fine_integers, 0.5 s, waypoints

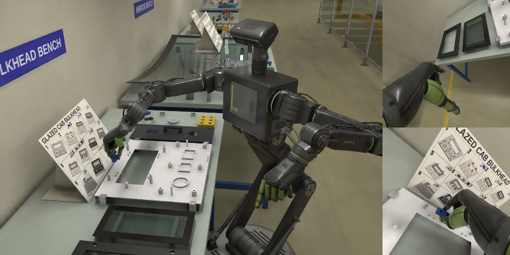R 614 -178 126, 0 0 -100, 74 -67 0, 3, tips 17 34 125, 18 58 126, 6 45 62, -10 43 56, -22 42 51. L 370 455 197, 1 0 -100, -99 17 -1, 71, tips 15 13 123, 16 -104 124, 6 -43 74, -10 -40 66, -21 -39 60. Base. Camera 1038 1034 846, -49 -75 -43, -83 55 -1
61437,-17766,12579,-28703,-12715,53,294,1705,3372,12451,1767,5825,12567,638,4506,6228,-1023,4325,5580,-2172,4159,5067,36976,45548,19725,-20195,23961,-28,7121,1526,1250,12293,1568,-10418,12428,607,-4324,7392,-979,-4045,6580,-2143,-3876,5955,0,0,0

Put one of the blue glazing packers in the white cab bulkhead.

61812,-17187,10189,-28692,-12796,7,0,2093,5978,11358,2025,3295,11350,634,4511,6225,-1049,4271,5596,-2128,4149,5128,37018,45664,19641,-20208,23972,-36,7129,1533,1252,12305,1569,-10508,12427,608,-4325,7403,-986,-4034,6496,-2123,-3873,5962,4,9,3
